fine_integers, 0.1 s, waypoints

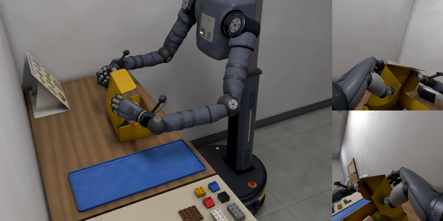R 588 -62 989, 3 96 -27, 81 13 58, 48, tips 15 16 125, 21 79 125, 4 78 125, -12 79 122, -28 80 109. L 602 151 990, -6 -96 -26, -79 21 -57, 48, tips 15 -15 124, 21 -80 125, 4 -78 125, -12 -79 122, -28 -81 109. Base. Camera 941 1440 1733, -32 -79 -52, -91 41 -5
58813,-6160,98885,-9992,-19108,-14764,4782,1526,1595,12482,2149,7933,12532,405,7821,12502,-1236,7880,12158,-2797,8040,10926,60222,15057,99016,8958,-19233,14242,4843,1547,-1549,12439,2111,-7961,12529,370,-7824,12491,-1228,-7901,12163,-2759,-8081,10911,0,0,0

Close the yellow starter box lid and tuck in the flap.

56479,-5814,96416,-9407,-19876,-15370,4816,1522,1440,12443,2064,7812,12534,408,7815,12539,-1233,7874,12157,-2778,8007,10908,57911,15314,97465,8284,-19924,14933,4762,1469,-1512,12422,2102,-7785,12539,373,-7838,12495,-1231,-7933,12158,-2755,-8076,10911,-15,0,3
